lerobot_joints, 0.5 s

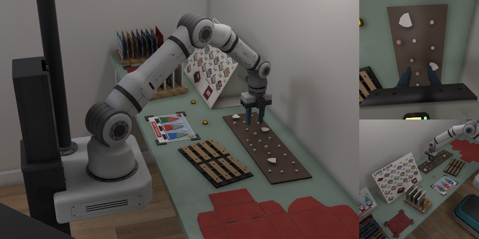R joints -22 51 79 0 50 -70, 655 243 59, 0 0 -100, 100 4 0, 41. Torso joints 481. Base. Camera -108 -1360 1035, 24 84 -48, 96 -28 0
{"j1.pos": -22.2, "j2.pos": 51.2, "j3.pos": 79.1, "j4.pos": -0.1, "j5.pos": 49.5, "j6.pos": -69.9, "grip.pos": 37, "t1.pos": 481.2, "forward.pos": 0.0, "left.pos": 0.0, "turn_left.pos": 0.0}

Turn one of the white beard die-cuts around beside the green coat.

{"j1.pos": -20.1, "j2.pos": 57.1, "j3.pos": 67.9, "j4.pos": -0.3, "j5.pos": 54.5, "j6.pos": -59.4, "grip.pos": 37, "t1.pos": 481.2, "forward.pos": 0.0, "left.pos": 0.0, "turn_left.pos": 0.0}
